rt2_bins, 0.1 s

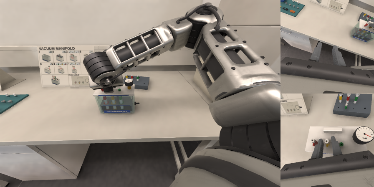R 496 -152 163, 69 -25 -69, -34 -94 0, 24. L 373 255 259, 71 -34 -62, -43 -90 0, 32. Base. Head -35 36. Camera 111 -51 393, 66 -47 -59, -58 -82 0

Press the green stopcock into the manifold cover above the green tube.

0 122 130 132 128 128 127 199 128 128 128 128 128 128 181 128 128 128 128 128
